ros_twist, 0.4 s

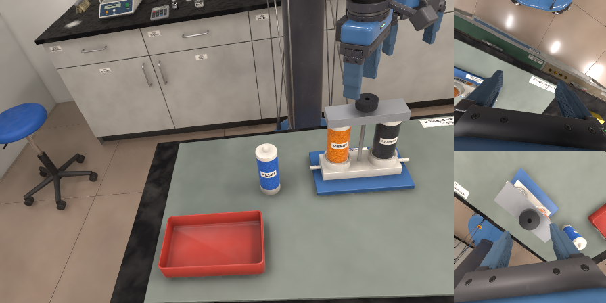R 673 -227 241, 1 0 -100, 61 -79 1, 68. L 519 -12 196, 0 0 -100, 0 100 0, 94. Camera 1149 -540 594, -74 7 -67, 24 96 -17

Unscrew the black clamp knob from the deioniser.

right_twist: {linear: {x: 0.018, y: 0.013, z: -0.012}, angular: {x: 0.01, y: 0.02, z: -0.65}}
right_gripper: {position: 0.068}
left_twist: {linear: {x: 0.000, y: 0.000, z: 0.000}, angular: {x: 0.00, y: 0.00, z: 0.00}}
left_gripper: {position: 0.094}
